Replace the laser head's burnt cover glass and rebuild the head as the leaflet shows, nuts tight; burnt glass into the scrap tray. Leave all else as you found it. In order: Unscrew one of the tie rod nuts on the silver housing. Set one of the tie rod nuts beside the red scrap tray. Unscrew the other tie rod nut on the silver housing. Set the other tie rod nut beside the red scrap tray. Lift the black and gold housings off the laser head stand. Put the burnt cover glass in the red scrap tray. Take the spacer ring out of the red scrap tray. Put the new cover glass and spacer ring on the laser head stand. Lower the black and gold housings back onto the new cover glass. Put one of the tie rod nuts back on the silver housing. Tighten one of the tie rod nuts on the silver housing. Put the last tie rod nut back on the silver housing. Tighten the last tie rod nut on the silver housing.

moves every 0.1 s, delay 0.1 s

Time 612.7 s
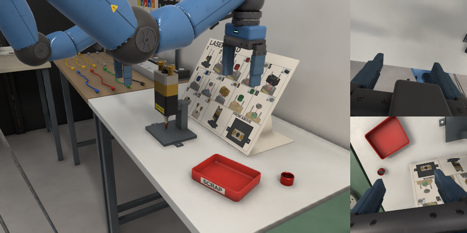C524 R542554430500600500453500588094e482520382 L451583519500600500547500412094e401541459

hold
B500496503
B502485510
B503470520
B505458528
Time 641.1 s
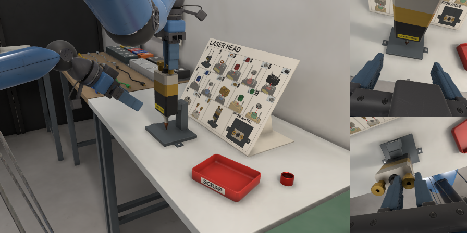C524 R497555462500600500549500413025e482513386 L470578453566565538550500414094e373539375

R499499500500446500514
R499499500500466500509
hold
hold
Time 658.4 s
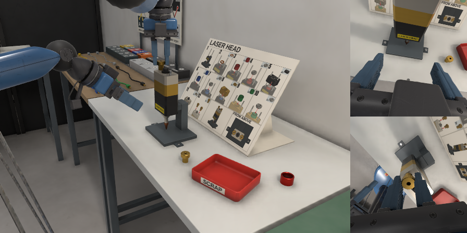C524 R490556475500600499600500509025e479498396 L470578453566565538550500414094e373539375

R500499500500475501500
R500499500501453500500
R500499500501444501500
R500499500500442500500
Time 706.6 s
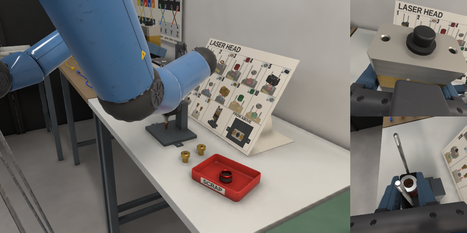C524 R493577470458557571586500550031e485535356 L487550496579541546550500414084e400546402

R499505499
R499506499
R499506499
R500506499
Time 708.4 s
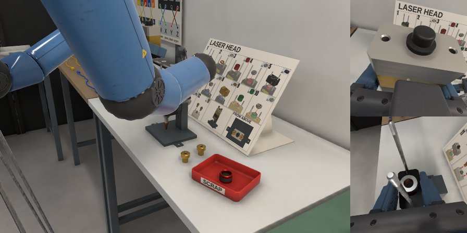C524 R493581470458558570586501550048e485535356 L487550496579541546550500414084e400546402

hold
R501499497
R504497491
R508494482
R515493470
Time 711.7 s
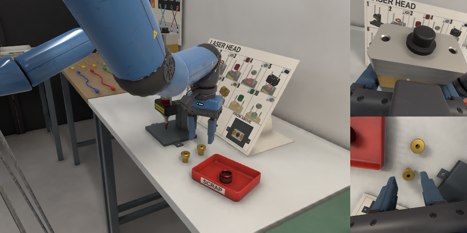C524 R520601438500600500408500539045e489529365 L500552472579541546550500413084e394546395

R500508499501500499500 L500503499
R500511499 L499505499
R500512499 L499505499
R500510500 L499504499
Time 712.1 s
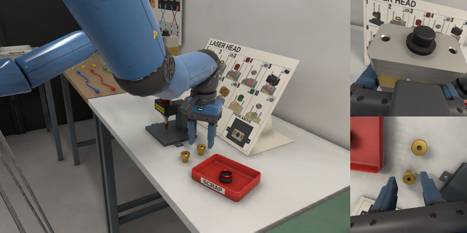C524 R520605438501600500408501539045e489529365 L501554472579541546550500413084e394546395

R499508500 L499503499
R499504499 L499501498
hold
hold
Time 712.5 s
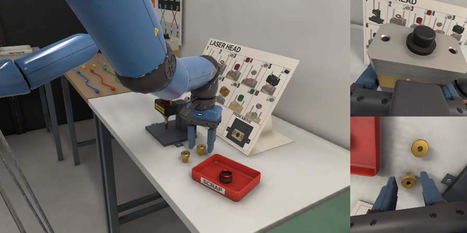C524 R520608438501600500408501539045e489528367 L500556472579541546550500413084e393546395

R500499499500500500471
hold
hold
hold
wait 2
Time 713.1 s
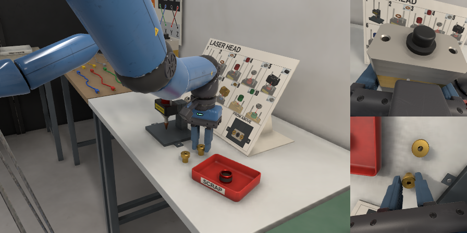C524 R520608438501600500408501539025e489528367 L500556472579541546550500413084e393546395

hold
hold
L499505499
L499514498
L499522498
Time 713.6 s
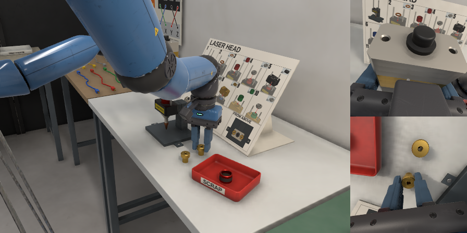C524 R520608438501600500408501539025e489528367 L501558473579541545550500413084e393546395

L499527498
L499529498
L499527498
L500521498
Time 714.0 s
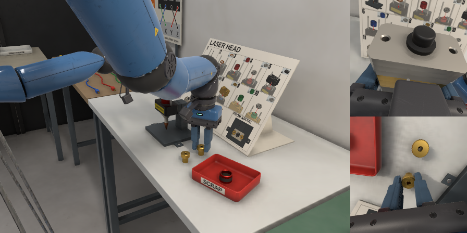C524 R520608438501600500408501539025e489528367 L500571473579541546550500413084e392545394

R499498499 L499515498
R499490499 L499512498
R499479499500499500500 L499510498
R498464501500494500500 L499508498
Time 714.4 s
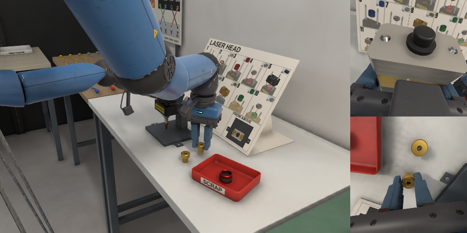C524 R520605438501600500408501539025e489529366 L500579473579541546550500413084e393546395

R497452504500486500500 L500508498500500500514
R494451509499469500500 L500504498
R491454515499454500500
R492457518499448501500
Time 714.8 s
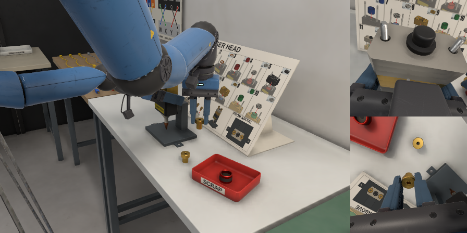C524 R517586441501600501400501505025e488529366 L501581472579540546550500413091e393545395

R492460519499446501500
R491460520500445500500
R490460519500445500500 L498500500
R489460518500445500500 L493499497
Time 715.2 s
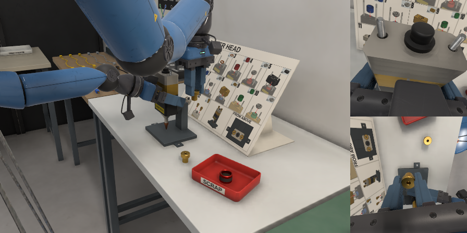C524 R514567449500600500430500429025e488523374 L501582472579541546550500413094e393546395

R489461518500445500500 L487498492
R486467521500445500500 L481497488
R481475523500445500500 L477495486
R475485526501445500500 L473495484498500503500
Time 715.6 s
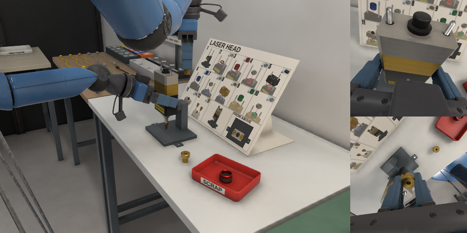C524 R508552458500600500507500400025e487515383 L494581468579541546550500413094e389545391

R470494528501445500500 L470496483496500507500
R468498528500447500500 L468497482494500511500
R470499527500451500500 L469498482492500515500
R478500520501463500500 L477498487492500513500
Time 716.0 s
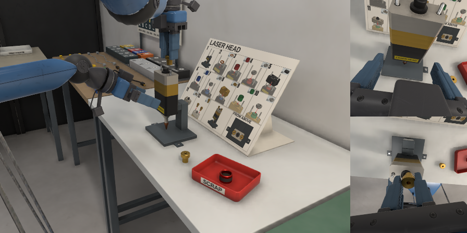C524 R494550470500600499579500438025e482505392 L480579460573554542550500413094e380542382

R487500513501477501500 L485499493495500508500
R495500506501489501500 L494500496498500504500
L499500498
R500500499500500500500
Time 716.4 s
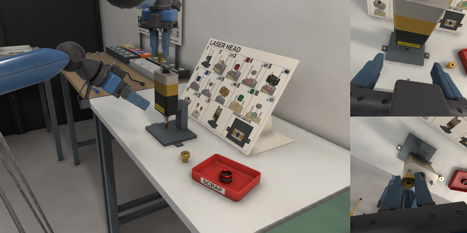C524 R489550475499600500594501465025e479498396 L475579457566564538550500413094e378541379

hold
hold
hold
hold
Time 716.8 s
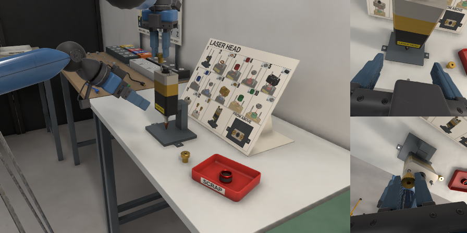C524 R489550475499600500594501465025e479498396 L475579457566564538550500413094e378541379

R501500501 L501500501
L501500502
hold
L500500500
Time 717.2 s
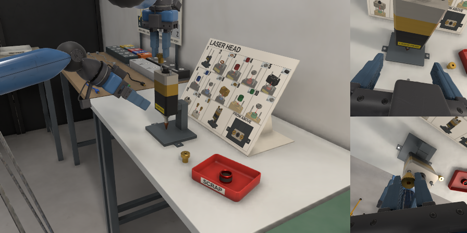C524 R489550475499600500594501465025e479497397 L475579458566564538550500413094e378541380

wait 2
R500503499
R500507498
R500509499
R500509500
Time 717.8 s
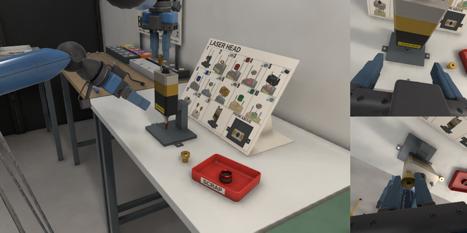C524 R489551475499600500594501465025e479498396 L475579458566564538550500413094e378541380

R500508500
R500506500500503499500
R499503500500524500500
R499503500500547500500
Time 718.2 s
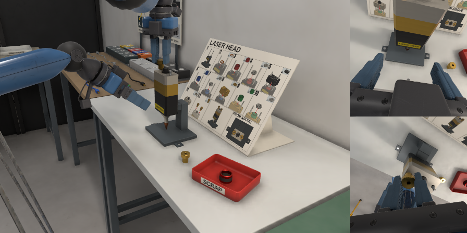C524 R490555475500600500593500463025e479498396 L475579458566564538550500413094e378541380

R500503500500557500500
R500503500500559500500
R499502500500559500500
R499502500500559500500
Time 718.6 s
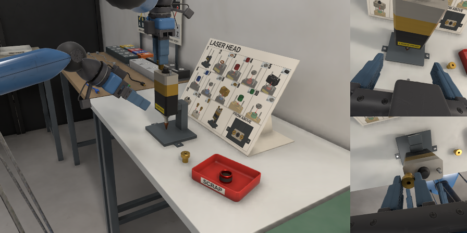C524 R489555475500600500538501408025e479498396 L475579458566564538550500413094e378541380

R499502500500559500500
R499502500500559500500
R499502500500559500500
R500502500500559500500
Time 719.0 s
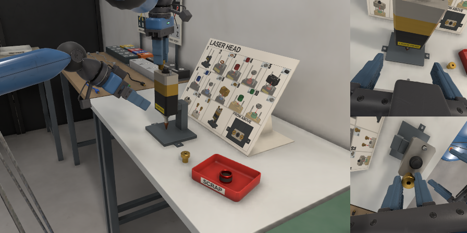C524 R489555475500600501452501413025e479498396 L475579458566564538550500413094e378541380

R500502500500559500500
R500502500500559500500
R500502500500559500500
R500502500500559500500
